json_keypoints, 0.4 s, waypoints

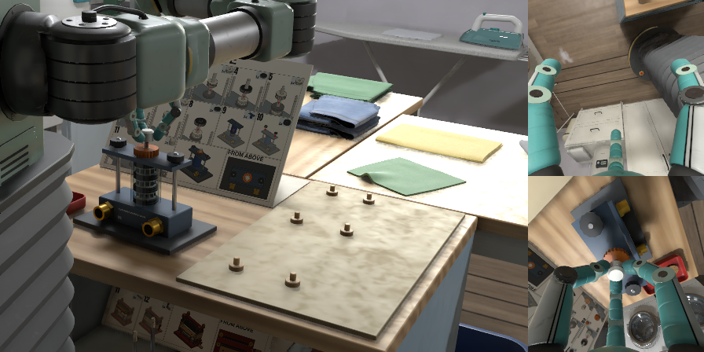R 517 -139 1040, 0 0 -100, -15 99 0, 16, tips 0 -17 146, 15 9 146, -12 7 146. L 360 276 1176, 0 0 -100, 0 -100 0, 142, tips 0 82 147, 71 -41 147, -71 -41 147. Base. Camera -762 -519 1429, 94 12 -33, 15 -99 7
{"right": {"points": [516.3, -139.5, 1160.1, 519.4, -157.3, 1040.1, 514.1, -121.2, 1040.2], "thumb": [0.0, -17.2, 146.2], "index": [14.6, 9.4, 146.4], "middle": [-12.3, 7.1, 146.1]}, "left": {"points": [360.2, 275.9, 1295.7, 360.0, 194.7, 1175.8, 359.9, 356.8, 1175.6], "thumb": [0.0, 82.0, 146.6], "index": [71.1, -41.0, 146.5], "middle": [-71.1, -41.0, 146.5]}, "base": [0.0, 0.0, 0.000]}

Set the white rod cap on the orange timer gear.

{"right": {"points": [516.0, -139.5, 1154.7, 517.9, -149.8, 1034.7, 514.8, -128.5, 1034.7], "thumb": [-1.0, 0.9, 137.1], "index": [-6.3, -4.6, 132.5], "middle": [5.7, -3.9, 134.1]}, "left": {"points": [360.2, 275.8, 1295.7, 360.0, 194.6, 1175.9, 359.9, 356.7, 1175.6]}, "base": [0.2, -0.1, 0.000]}
